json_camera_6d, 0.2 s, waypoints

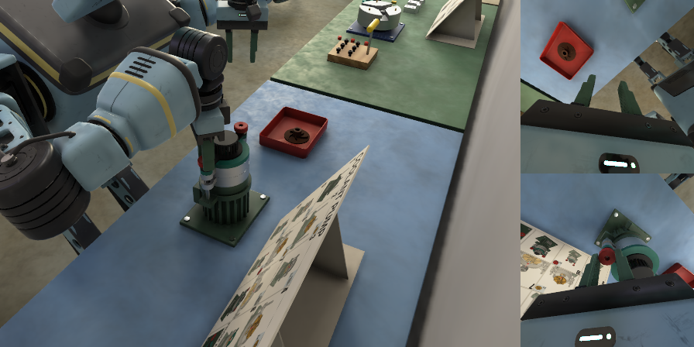R -101 -29 812, -3 76 64, -32 -62 72, 28. L -44 -274 1016, -5 76 65, -100 1 -9, 42. Base. Camera 707, 3 -76 -65
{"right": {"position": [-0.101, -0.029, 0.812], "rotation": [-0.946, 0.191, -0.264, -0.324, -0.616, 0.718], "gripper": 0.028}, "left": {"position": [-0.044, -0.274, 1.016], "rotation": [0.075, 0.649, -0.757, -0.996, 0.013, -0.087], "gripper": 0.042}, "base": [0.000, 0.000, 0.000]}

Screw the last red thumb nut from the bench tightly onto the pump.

{"right": {"position": [-0.102, -0.029, 0.813], "rotation": [-0.989, -0.109, 0.103, 0.149, -0.633, 0.759], "gripper": 0.000}, "left": {"position": [-0.044, -0.275, 1.017], "rotation": [0.075, 0.649, -0.757, -0.996, 0.013, -0.087], "gripper": 0.042}, "base": [0.000, 0.000, 0.000]}
